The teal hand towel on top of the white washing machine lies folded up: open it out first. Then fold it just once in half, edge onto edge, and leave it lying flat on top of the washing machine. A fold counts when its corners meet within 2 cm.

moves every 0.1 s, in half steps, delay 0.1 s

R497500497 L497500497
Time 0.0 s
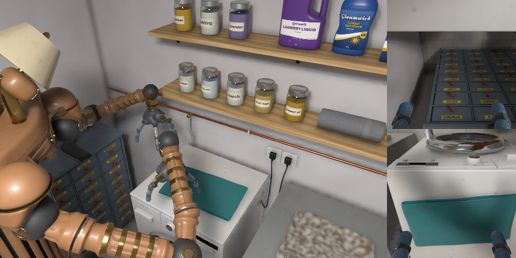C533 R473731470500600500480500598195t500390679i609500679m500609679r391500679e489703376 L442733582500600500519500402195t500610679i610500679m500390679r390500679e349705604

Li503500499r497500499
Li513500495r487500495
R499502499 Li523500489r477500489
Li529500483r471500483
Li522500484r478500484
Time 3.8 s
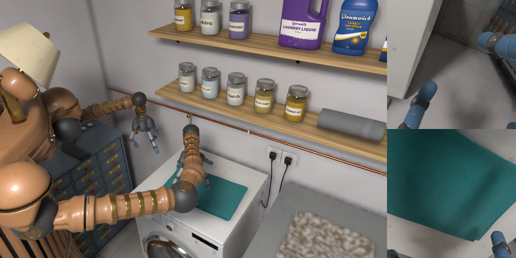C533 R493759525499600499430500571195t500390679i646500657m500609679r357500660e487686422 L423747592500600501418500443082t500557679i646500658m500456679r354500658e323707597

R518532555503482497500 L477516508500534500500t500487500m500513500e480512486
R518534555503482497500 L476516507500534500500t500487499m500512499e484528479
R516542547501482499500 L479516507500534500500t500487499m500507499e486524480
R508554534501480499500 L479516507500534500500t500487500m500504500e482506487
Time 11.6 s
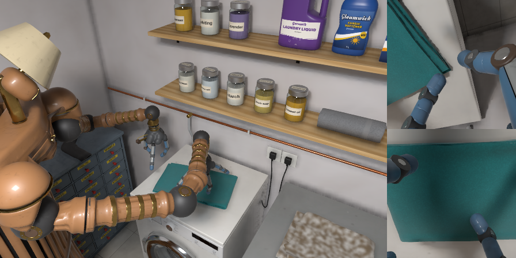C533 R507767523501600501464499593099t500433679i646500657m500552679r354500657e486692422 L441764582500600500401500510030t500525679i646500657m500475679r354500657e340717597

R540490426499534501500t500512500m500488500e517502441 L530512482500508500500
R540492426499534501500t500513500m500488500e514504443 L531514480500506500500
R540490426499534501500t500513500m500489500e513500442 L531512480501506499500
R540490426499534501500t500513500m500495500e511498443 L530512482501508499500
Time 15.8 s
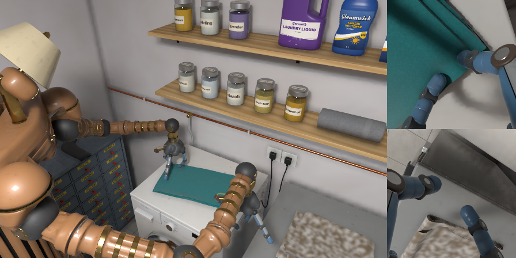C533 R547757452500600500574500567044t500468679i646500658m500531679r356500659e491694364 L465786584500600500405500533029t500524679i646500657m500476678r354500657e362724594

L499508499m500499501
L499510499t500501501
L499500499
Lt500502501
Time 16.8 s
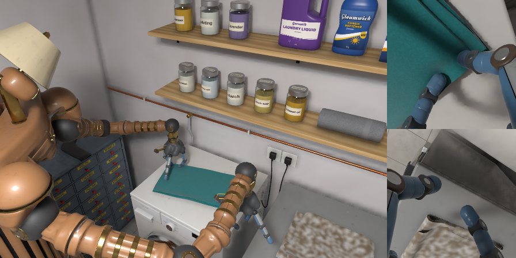C533 R547757452500600500574500567044t500468679i646500658m500531679r356500659e491694364 L465786584500600500405500533029t500524679i646500657m500476679r354500657e362724594

hold
hold
hold
Lt500495500m500505500
hold
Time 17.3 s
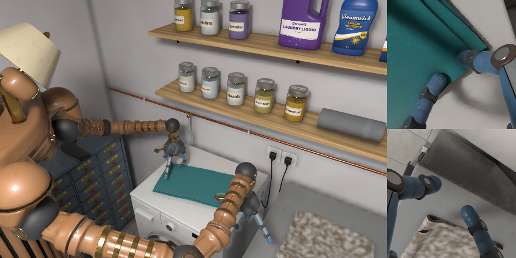C533 R547757452500600500574500567044t500468679i646500658m500531679r356500659e491694364 L465785584500600501405499533029t500525679i646500657m500476679r354500657e362724595

Lt500494500m500506500
Lt500494499m500507499
Lt500494499m500507499
Lt500494500m500507499
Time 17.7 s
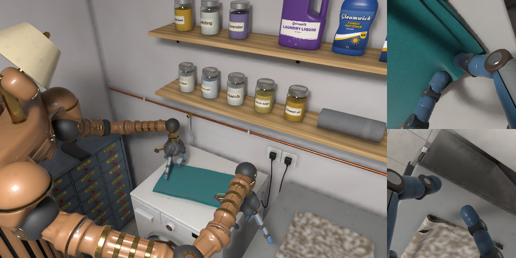C533 R547757452500600500574500567044t500468679i646500658m500531679r356500659e491694364 L465785584500600501405499533019t500518679i646500657m500480680r354500657e362724595

Lt500495500m500507499
Lt500494500m500507499
Lt500493499m500508499
Lt500493499m500508499
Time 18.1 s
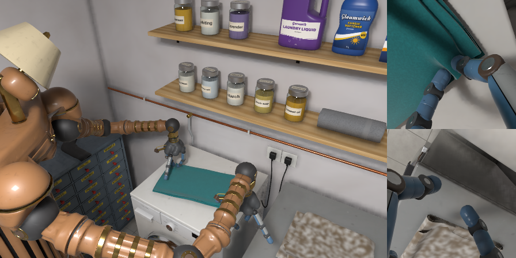C533 R547757452500600500574500567044t500468679i646500658m500531679r356500659e491694364 L465785584500600500405499533008t500513680i646500657m500485680r354500657e362724595

Lm500505497
Lt500488493i497500503m500518489r503500503
Lt500479487i493500506m500530480r507500506
Lt500474483i492500506m500538474r508500506
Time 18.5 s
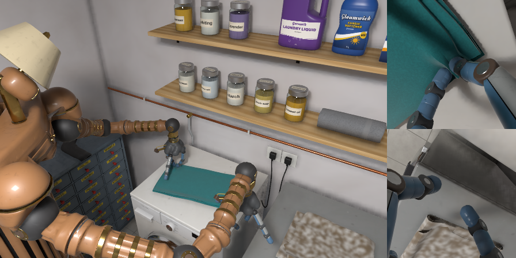C533 R547757452500600500574500567044t500468679i646500658m500531679r356500659e491694364 L465785584500600501405499533002t500509680i645500659m500488680r355500659e362724595

Li492500506r508500506
Li492500506r508500506
Li492500505r508500505
Li492500505r508500505
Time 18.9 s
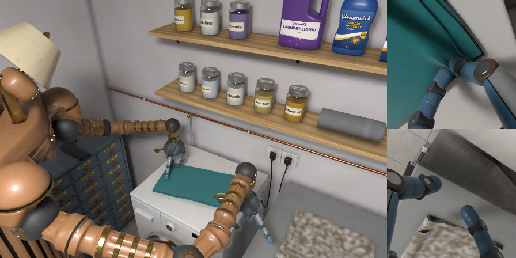C533 R547757452500600500574500567044t500468679i646500658m500531679r356500659e491694364 L465785584500600500405499533001t500509680i634500667m500489680r366500667e362724595

Li492500505r508500505
L499496499i492500505r508500505
L497488500499500499500i491500505r509500505
L497480500i492500504r508500504
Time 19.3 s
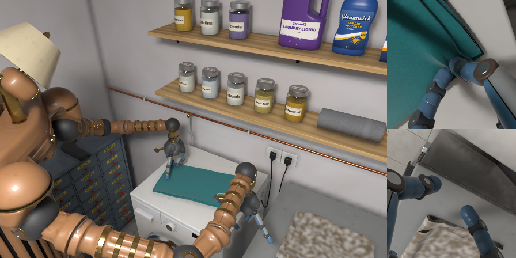C533 R547757452500600500574500567044t500468679i646500658m500531679r356500659e491694364 L465785584500600500405499533001t500509680i625500672m500489680r375500672e362724595

L497472497i494500503r506500503
L499476496i496500502r504500502
L499488499
hold
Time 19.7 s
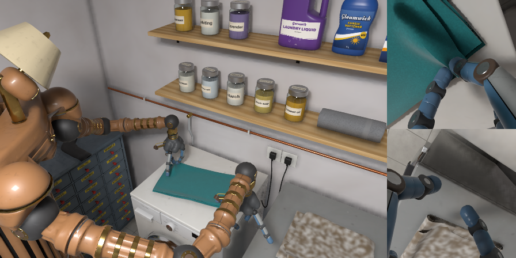C533 R547757452500600500574500567044t500468679i646500658m500531679r356500659e491694364 L465780584500600500405500533000t500509680i617500677m500489680r383500677e362722596

hold
hold
L501478484
L504458467500502497500
L509462438497502492500
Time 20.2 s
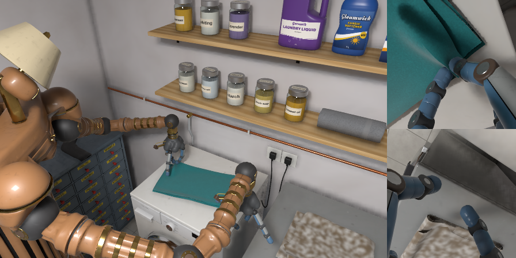C533 R547757452500600500574500567044t500468679i646500658m500531679r356500659e491694364 L466777583500600500405500533000t500509680i616500677m500489680r384500677e363721596

L511476410496500487500
L513480400494500486500
L514478398493500484500
L514476398493500482500
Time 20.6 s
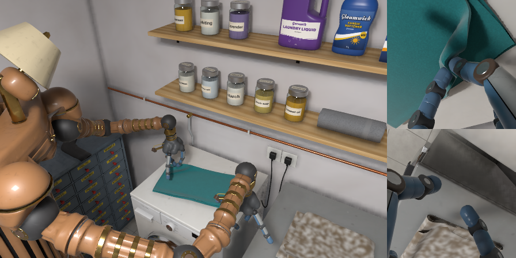C533 R547757452500600500574500567044t500468679i646500658m500531679r356500659e491694364 L468770565509600497406509533000t500509680i616500677m500489681r384500677e364725594

L514474401492500480500
L514478401492500480500
L513486400492500480500
L513500400493502482500
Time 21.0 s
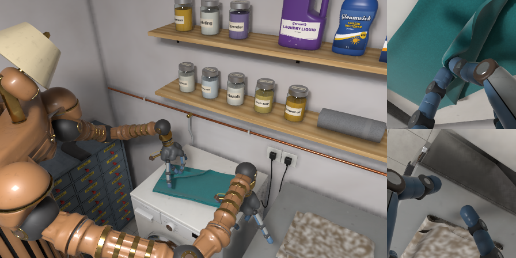C533 R547757452500600500574500567044t500468679i646500658m500531679r356500659e491694364 L473765543523597492408524532000t500509680i616500677m500489681r384500677e367732589

L513514400493502482500
L513524400492500480500
L513530402493500482500
L511544410494500483500
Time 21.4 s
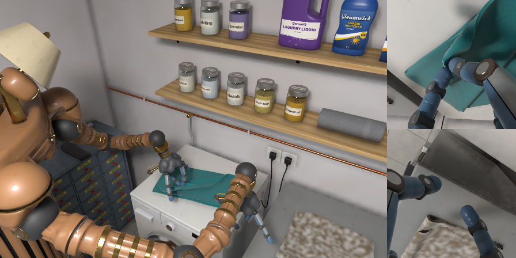C533 R547757452500600500574500567044t500468679i646500658m500531679r356500659e491694364 L476767521537592487413539530000t500509680i616500677m500489681r384500677e368742580

L510558419494500486500
L506552441496500490500
L501536462497500494500e484530462
L501520482e489522472
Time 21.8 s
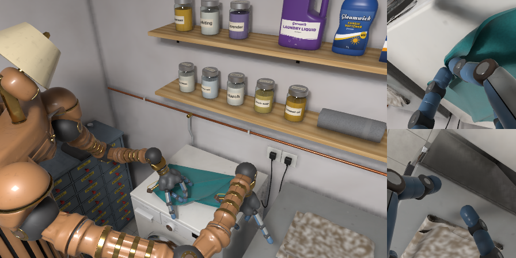C533 R547757452500600500574500567044t500468679i646500658m500531679r356500659e491694364 L479777503546587484417548529000t500509680i616500677m500489681r384500677e366751569

L500508494e497508489
Le500502500
hold
hold
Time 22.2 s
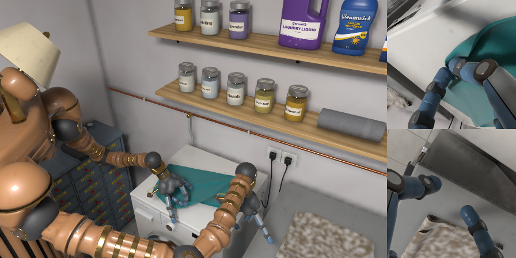C533 R547757452500600500574500567044t500468679i646500658m500531679r356500659e491694364 L480779501547587483418550528000t500509680i616500677m500489681r384500677e365754566

L499500499501500499500
Lt500479485i502500499m500532476r498500499
Lt500493492i514500492m500515487r486500492
L497502500t500510498i521500488m500494497r479500488
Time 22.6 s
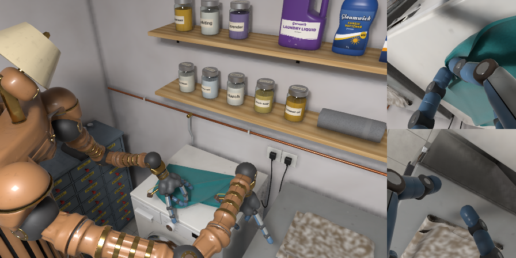C533 R547757452500600500574500567044t500468679i646500658m500531679r356500659e491694364 L480779501547587484418550529000t500509680i616500677m500489681r384500677e365754566

Lt500516501i521500487m500487499r479500487
Lt500517502i517500487m499485501r483500487
Lt500509501m499490502
Lt500501500m500496501r494500495
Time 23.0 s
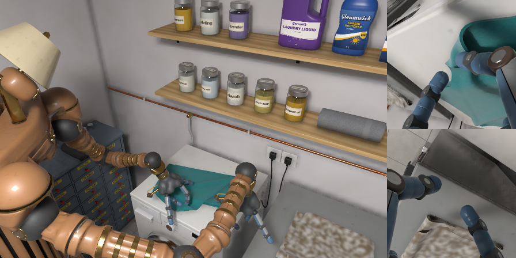C533 R547757452500600500574500567044t500468679i646500658m500531679r356500659e491694364 L480779501547587484418550529025t500524679i640500662m500479678r360500663e364754566

hold
hold
hold
hold
hold
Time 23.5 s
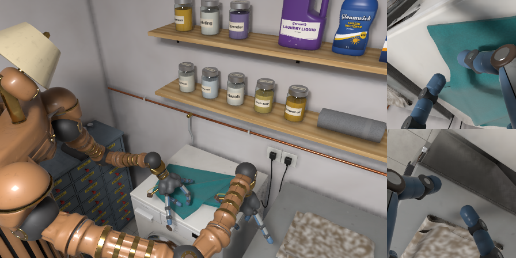C533 R547757452500600500574500567044t500468679i646500658m500531679r356500659e491694364 L480779501547587484418550529030t500525679i646500657m500475679r354500657e364754566

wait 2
R497500500 L496488504
R493502501 L494464514501500504500
R483504508 L493446533503500508500
R472508517 L490438552506500511500
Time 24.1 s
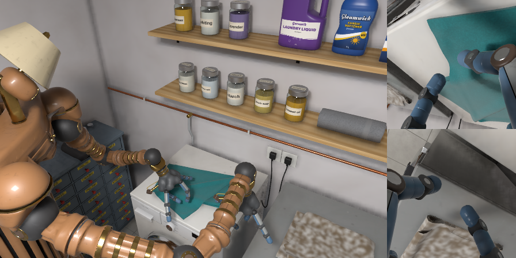C533 R546757453500600500574500567044t500468679i646500658m500531679r356500659e491694364 L479774503545588484417548529030t500525679i646500657m500475679r354500657e366753566

R456510530 L484450572507500516500e528462545
R438512542 L480476588506500517500e507458550
R428514549 L480496599507500518500e491462545
R424512551 L477502602507500518500e489462542
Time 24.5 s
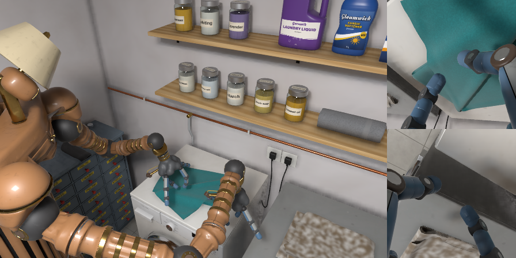C533 R535760460501600500574499567044t500468679i646500658m500531679r356500659e490697366 L475766521535593488412537531030t500525679i646500657m500475679r354500657e370746575

R424512551 L479502600507500518500
R425516549 L480504599507500518500
R425522549e497516534 L482510598507500516500
R422530552e496518538 L480518596507500516500
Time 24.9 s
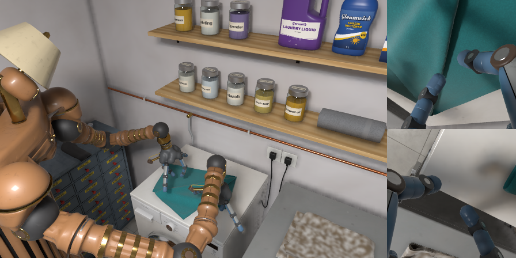C533 R518763472501600500574499567044t500468679i646500658m500531679r356500659e489702371 L471767544522597492408523533030t500525679i646500657m500475679r354500657e366738583

R421534554e493526541 L479522595507500516500
R421536554e490528544 L479524595507500516500
R419538552e490526547 L480524593507498516500
R419538552 L480526593507498516500
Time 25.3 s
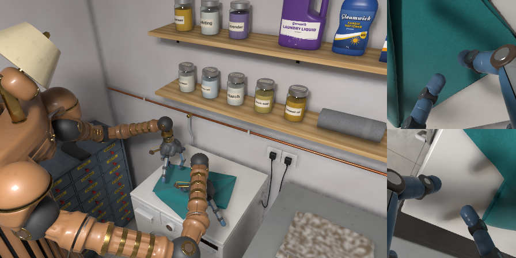C533 R501770485501600500574500567044t500468679i646500658m500531679r356500659e488707380 L466772566510599497406510534030t500525679i646500657m500475679r354500657e361731589

R432532545 L482522581507500513500
R448524532 L486516559504500510500
R469514517 L491510534
R487506504
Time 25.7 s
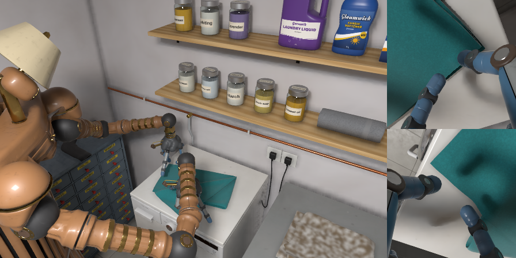C533 R488776493501600500574500567044t500468679i646500658m500531679r356500659e485712389 L462776581501600499406501534030t500525679i646500657m500475679r354500657e360725594

L499500499503500500500
hold
hold
R494518503 L497510500
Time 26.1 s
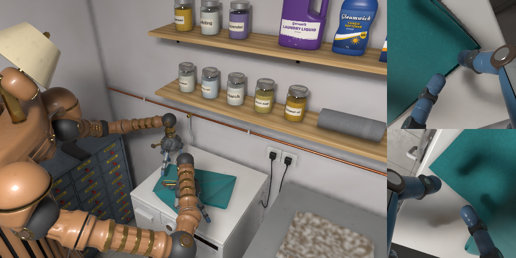C533 R487777494500600500574500567044t500468679i646500658m500531679r356500659e485713390 L462776583501600500406500534030t500525679i646500657m500475679r354500657e360725594

R490534507 L496522501
R487538507499500501500e493510513 L496528501500498500500
R490536504e494508508 L496528501
R494534503e493512504 L496526499
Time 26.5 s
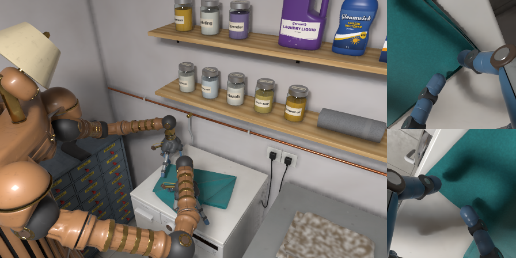C533 R485784496499600499574501567044t500468679i646500658m500531679r356500659e483715392 L462781584500600500405500533030t500525679i646500657m500475679r354500657e359726593

R497528500e494512500 L497524497
R497518497e496506499 L499518499
R497512497 L499512499
hold
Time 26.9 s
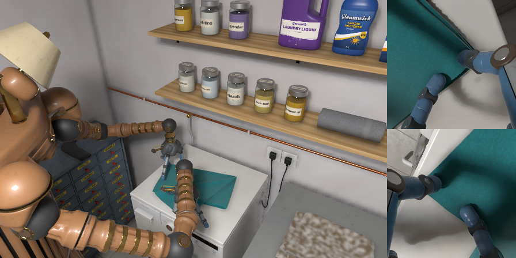C533 R484788496500600500574501567043t500468678i646500658m500531678r356500659e482717393 L461786584500600500405500533030t500525679i646500657m500475679r354500657e358728592

hold
R500508497t500499501
Lm500501500
Rt500501501m500499501 Lt500497500m500503500
Rt500504500m500497501 Lt500495500m500505500
Rt500505500m500497501 Lt500495500m500506500
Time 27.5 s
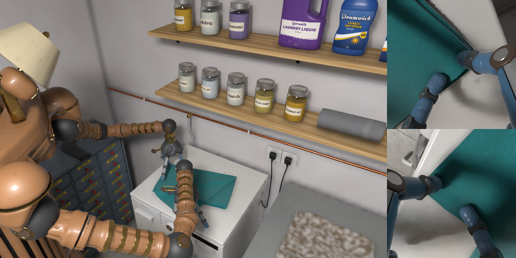C533 R485789496500600500574501567041t500469679i646500658m500530678r356500659e482717393 L461786584500600500405500533027t500523679i646500657m500476679r354500657e358728591

Rt500504500m500496500 Lt500494500m500506500
Rt500504501m500496501 Lt500494500m500506500
Rt500504501 Lt500494499m500507499
Rt500504501m500497501 Lt500494500m500508499
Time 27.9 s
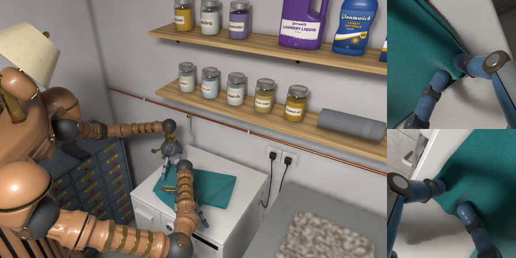C533 R485789496500600500574501567029t500476679i646500658m500524678r356500659e482717392 L461786584500600500405500533015t500516679i646500657m500482680r354500657e358728591

Rt500505500m500496500 Lt500494500m500508499
Rt500505500m500496500 Lt500494499m500508498
Rt500505500m500496500 Lt500493499m500505498
Rt500504501m500497501
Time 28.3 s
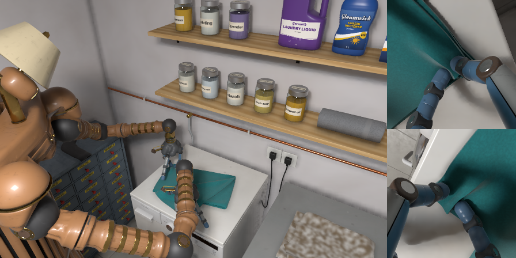C533 R485789496500600500574501567017t500483678i646500658m500520678r356500659e482717393 L461786584500600500405500533006t500511680i646500657m501485681r354500657e358728591

Rt500504501m500497501 Lt500490494i498500502m499517491r502500502
Rt500504501m500496501 Lt500482488i495500505m499530482r505500505
Rt500505500m499500500 Lt500476483i492500506m499539473r509500508
Rt500505497m500492496r499500499 Li492500506r509500507
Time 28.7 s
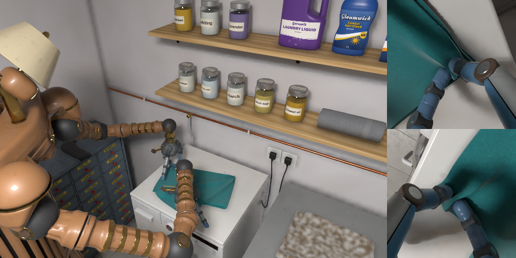C533 R485788496500600500574500567009t500488680i646500658m500517679r356500659e482717392 L461786584501600500405500533002t500509679i643500660m501487681r357500661e358728592

Rt500514492i496500503m500480489r502500502 Li492500506r508500506
Rt500519487i493500506m500470481r506500505 Li492500505r508500506
Rt500519487i492500506m499470480r509500507 Li492500505r508500505
R497506497i492500506r509500507 L499502499501500501500i492500505r507500505
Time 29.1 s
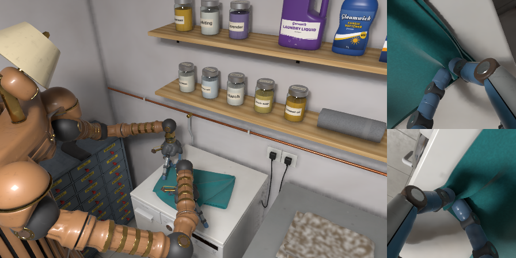C533 R485789496500600500574501567001t500493677i641500662m501514678r361500664e482717393 L461786584501600500405500533002t500509679i632500668m501487680r368500669e358728591

Ri492500506r506500504 Li492500505
Ri492500505 Li492500505r504500502
Ri492500505r501500500 Li491500504r499500499
Ri492500505r498500499 Li493500504r498500499
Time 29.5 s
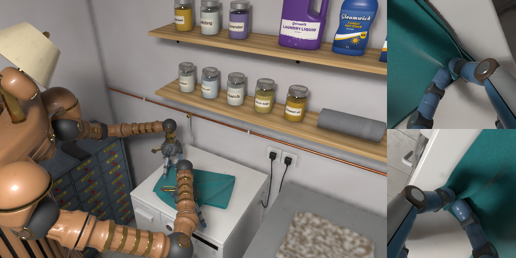C533 R485789496500600500574500567001t500493677i631500669m501514678r373500673e482717392 L462786584500600501405500533002t500509679i622500674m501487680r375500673e358728592

Ri492500505 Li495500502r502500501
Ri491500505 Lr503500501
Ri492500504 Lr501500500
Rr499500499 Lr503500501
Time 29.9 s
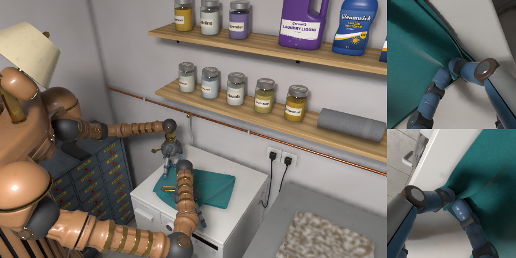C533 R485789496500600500574500567001t500493677i621500675m501514678r372500672e482717392 L461786584500600501405500533002t500509679i616500677m501487680r376500673e358728592

Ri496500502 Lr505500503
Lr506500503
R497486497 L499482499
R497458497 L499454499
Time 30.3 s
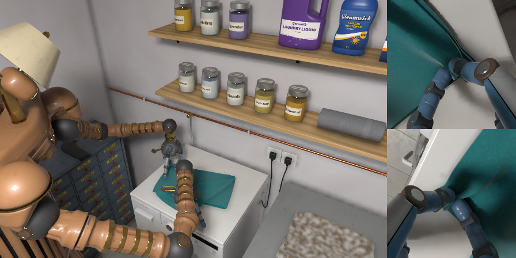C533 R485788496500600500574501567001t500493677i616500677m501513678r376500674e482717392 L461785584500600500405500533002t500509679i616500677m501487680r380500676e358728592

R500458497 L499458499r502500501
L497482497r503500501
R497498497
R499500499
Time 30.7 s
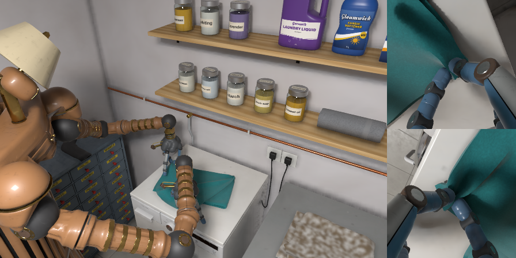C533 R484782496500600500574501567001t500493677i616500677m501513678r376500674e483715392 L461779584500600501405500533001t500508679i616500677m501487680r384500677e359725594

hold
hold
L500520497
L500538497499502499500
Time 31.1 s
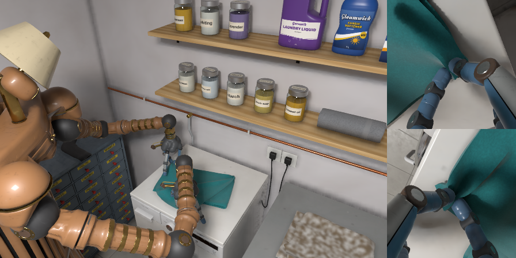C533 R485782496500600499574501567001t500493677i616500677m501513678r376500674e483715393 L461779584500600501405500533001t500508679i616500677m501488680r385500677e359725594

L497536497
L497524497
L499514496
hold
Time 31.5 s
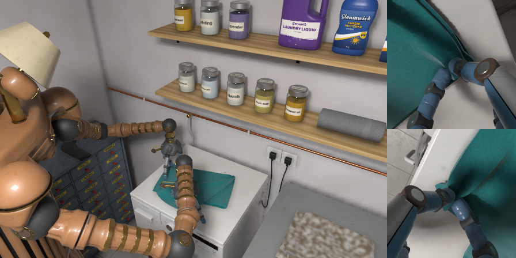C533 R485782496500600499574501567001t500493677i616500677m501513678r376500674e483715393 L462786584500600500406500533001t500508679i616500677m501488680r385500677e358728592

hold
L499500499
hold
hold
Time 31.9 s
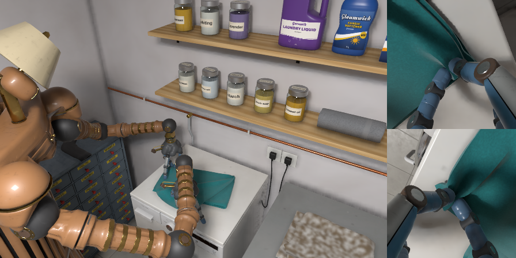C533 R485782496500600499574501567001t500493677i616500677m501513678r376500674e483715393 L462786584500600500406501533001t500508679i616500677m501488680r385500677e358728592

hold
L499500499
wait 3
Lt500477485i501500500m499535475r499500500
Lt500485490i509500496m499525483r491500495
Lt500500496i517500491m499508493r481500489
Lt500508499i524500485m499496498r478500487
Lt500509500i519500487m499494499r480500486
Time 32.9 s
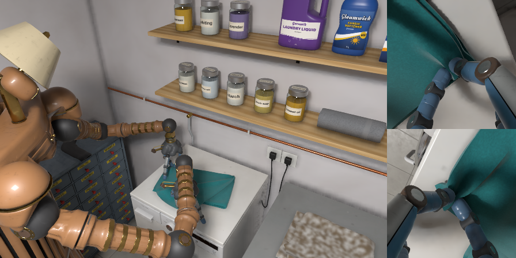C533 R485782496500600499574501567001t500493677i616500677m501513678r376500674e483715393 L462786584500600500406500533003t500510679i624500673m501487680r376500673e358728592

Lt500508501i513500489m499494500r487500490
Lt500505501r495500495
Lt500501500m500499500r495500496
Lt500499500i502500499m500501500
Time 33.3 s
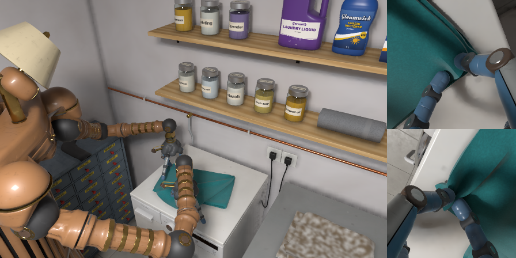C533 R485782496500600499574501567001t500493677i616500677m501513678r376500674e483715393 L462786584500600500406500533018t500519679i644500659m500482678r356500660e358728592

Lt500495498i500500501m500506497r502500501
Lt500491496i494500505m500512494r507500506
Lt500491495i493500506m500513493r508500506
Lt500495497i492500506m500508496r508500506
